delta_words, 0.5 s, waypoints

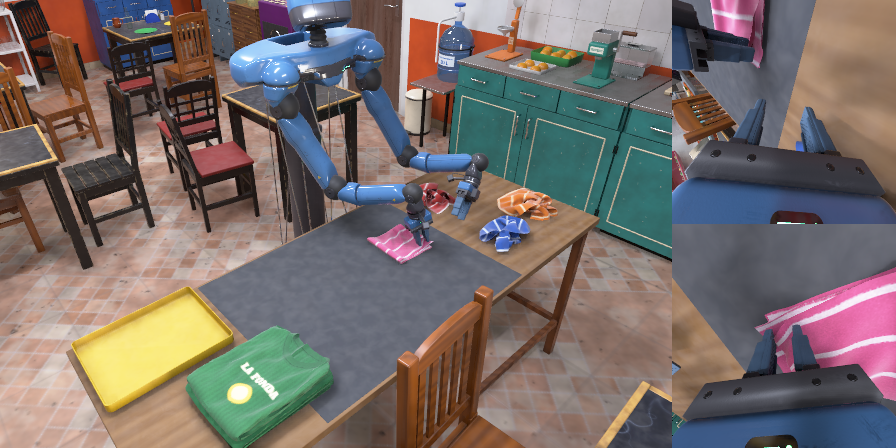R 294 1156 1590, 22 97 5, -88 22 -41, 25. L 447 1102 1681, -40 73 -55, 57 67 48, 50. Base. Camera 1981, -2 56 83, 100 3 0

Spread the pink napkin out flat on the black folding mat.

R left 9 down 2 near 5 tipaway 0 close 20 B500500500
